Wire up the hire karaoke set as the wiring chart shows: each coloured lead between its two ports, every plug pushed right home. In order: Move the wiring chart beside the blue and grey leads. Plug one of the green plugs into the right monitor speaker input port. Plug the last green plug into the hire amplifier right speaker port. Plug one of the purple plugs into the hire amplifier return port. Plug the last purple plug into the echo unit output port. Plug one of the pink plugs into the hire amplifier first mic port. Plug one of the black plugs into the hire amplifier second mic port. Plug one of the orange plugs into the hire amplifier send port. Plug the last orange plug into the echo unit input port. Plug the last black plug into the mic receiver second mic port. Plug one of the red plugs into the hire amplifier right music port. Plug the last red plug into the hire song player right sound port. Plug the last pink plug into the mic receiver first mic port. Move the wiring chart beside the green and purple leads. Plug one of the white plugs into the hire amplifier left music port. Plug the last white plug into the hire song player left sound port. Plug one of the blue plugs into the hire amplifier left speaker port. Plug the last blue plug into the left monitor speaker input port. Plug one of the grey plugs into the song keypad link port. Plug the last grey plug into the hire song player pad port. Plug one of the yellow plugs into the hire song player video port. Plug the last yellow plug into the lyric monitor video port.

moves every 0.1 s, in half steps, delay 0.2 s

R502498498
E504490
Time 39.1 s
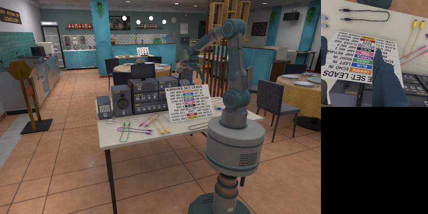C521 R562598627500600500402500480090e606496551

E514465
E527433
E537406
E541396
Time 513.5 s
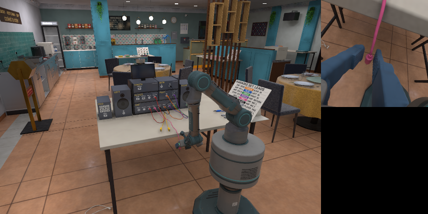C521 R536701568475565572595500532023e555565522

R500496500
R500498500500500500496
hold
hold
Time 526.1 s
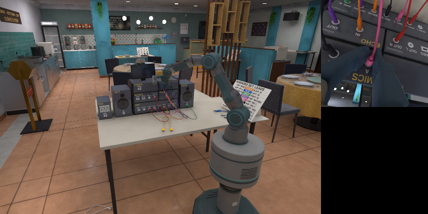C521 R503621679480576562405500469013e586545581

hold
hold
hold
hold
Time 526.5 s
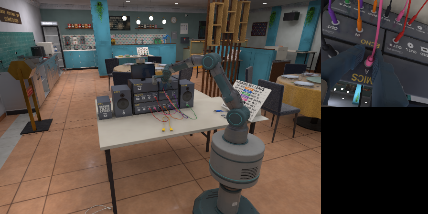C521 R503621679481577561405500469021e586545581

R503496497
hold
R502494494
R503488491
R508482484
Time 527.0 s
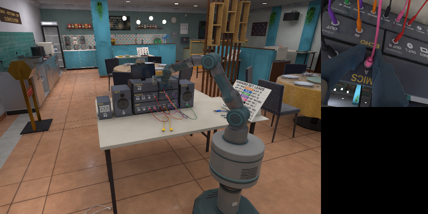C521 R503621679480577561405500469021e586545581

R512478477
R511480478
R506488487
hold
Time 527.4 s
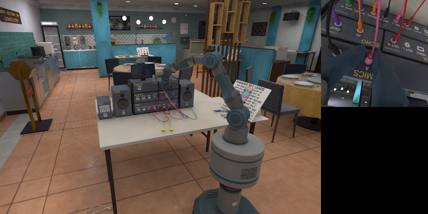C521 R504618675480577561405500469021e588543578

hold
hold
R508484488
R512468477
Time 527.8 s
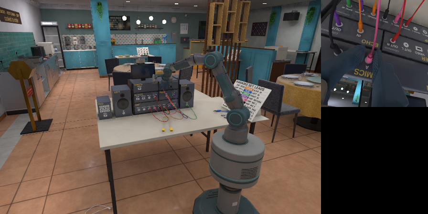C521 R504617674480577561405500469021e589543577

R521452463
R527444456
R533440458
R533442463
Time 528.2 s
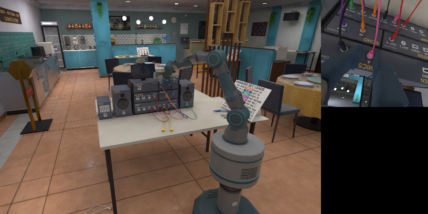C521 R507611669480577561405500469021e592540574

R532448466
R528452467500500500500
R523462474
R519474481
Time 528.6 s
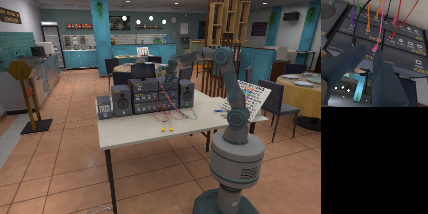C521 R513599662480576561405500469021e600535566

R511486491
hold
hold
hold
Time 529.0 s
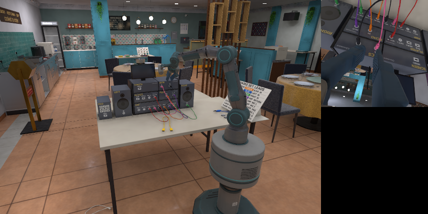C521 R516595658480576561405500469021e605533563

hold
R503492497
R503482499e497486501
R501470498e497472503
R503460499e497460503
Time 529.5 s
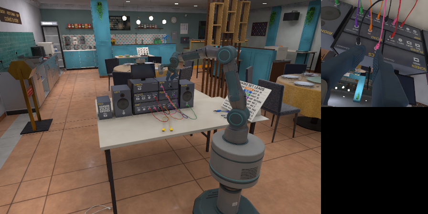C521 R516595658480577561405500469021e605533563

R503452497e497458501
R503442497e499456502
R503444499e497458501
R503452499e497458501
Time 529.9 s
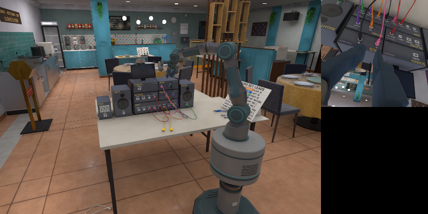C521 R516587659480576561405500469021e605526563

R503456499e497458503
R503456497e497458501
R503454497e497458501
R503452499e497458501
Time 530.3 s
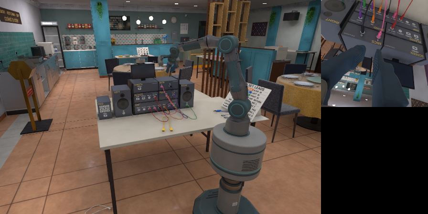C521 R516577659480576561405500469021e605517563

R503454499e497458503
R503456499e497458501
R503454497e497458501
R503456497e497458501
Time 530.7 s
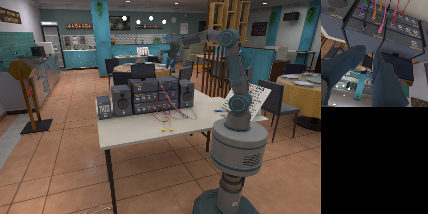C521 R516567659480576561405500469021e605508563

R503456497e497458501
R503454499e497458503
R503452499e497458501
R504454499e497458501
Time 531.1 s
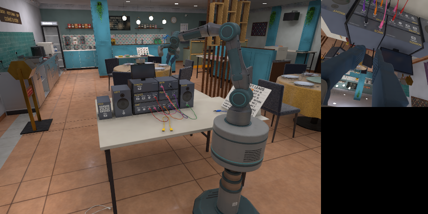C521 R516559658480576561405500469021e605499563

R505456497e497458501
R503456497e497458501
R503458497e497458503
R503464499e497458503
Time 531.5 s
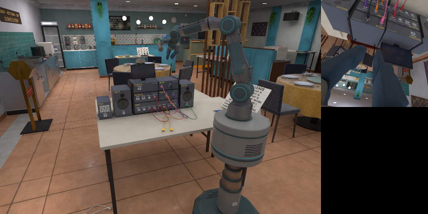C521 R516550659480577561405500469021e605489563

R503476499e497468503
R503486499
hold
hold
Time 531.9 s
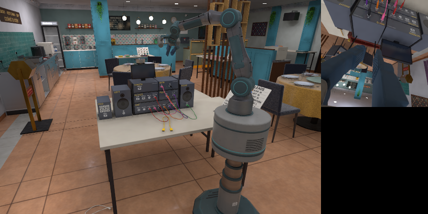C521 R516543659480576561405500469021e605481563

hold
hold
R523500499498508499509
R546504502496518501500
